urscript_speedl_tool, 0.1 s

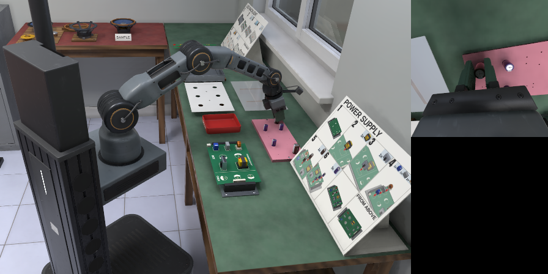R 338 745 1360, 34 94 6, 15 0 -99, 20. Base. Camera 790, 2 53 84, 100 -5 0

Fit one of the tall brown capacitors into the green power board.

speedl(in_tool([0.016, 0.000, -0.041, 0.00, 0.00, 0.00]), a=5)
rq_move(255)
set_base([0.000, 0.000, 0.00])
